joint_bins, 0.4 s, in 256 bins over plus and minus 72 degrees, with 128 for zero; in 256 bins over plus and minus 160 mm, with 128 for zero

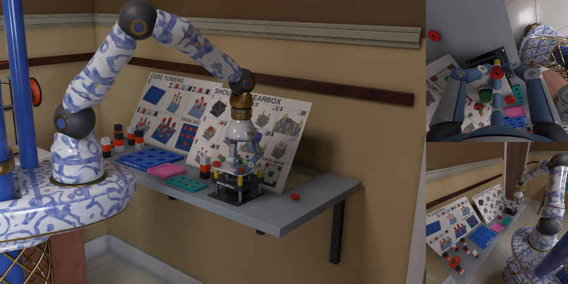R joints 50 33 38 103 -25 53 -153, 490 -165 108, 0 0 -100, -88 47 -1, 21, tips 0 -18 146, 16 9 146, -16 9 146. Torso joints 498. Base. Camera -137 -1352 583, 40 87 -28, 91 -41 0

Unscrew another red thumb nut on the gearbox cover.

131 130 134 128 123 130 134 42 128 118 133 140 136 134 115 133 134 128 128 128 128
